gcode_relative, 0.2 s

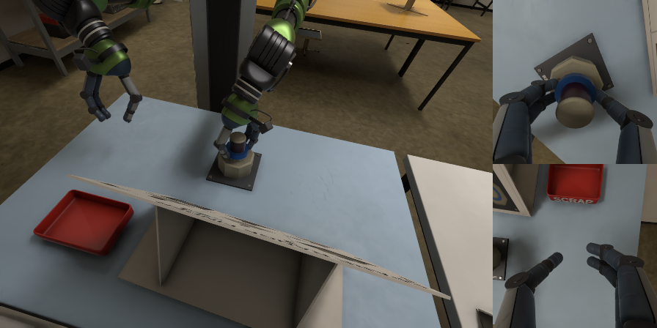R 453 -311 961, 37 -9 -92, -23 -97 0, 35, tips 0 -27 145, 12 25 147, -12 25 147. L 522 -34 896, -1 1 -100, 53 -85 -1, 51, tips 0 36 145, 12 -32 146, -12 -33 147. Base. Camera 937 -125 1316, -64 18 -75, 18 98 9

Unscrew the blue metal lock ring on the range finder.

T2 G91 G1 X1.0 Y-0.6 Z-0.8 A0.2 B0.0 C8.3 S35.9
